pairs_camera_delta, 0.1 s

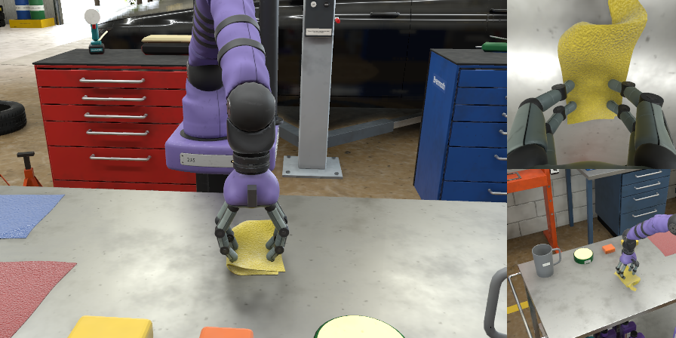R -3 138 853, 1 93 36, 100 -1 2, 48, tips 18 -32 147, 18 32 147, -18 32 147, -18 -32 146. Camera 1305, 0 -93 -36

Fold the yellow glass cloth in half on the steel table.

position x=+4 y=-5 z=+20 rotation rx=+0.0 ry=+0.5 rz=+0.2 thumb thumb_x=+0 thumb_y=+0 thumb_z=+0 index index_x=+0 index_y=+0 index_z=+0 middle middle_x=+0 middle_y=+0 middle_z=+1 ring ring_x=+0 ring_y=+0 ring_z=+0
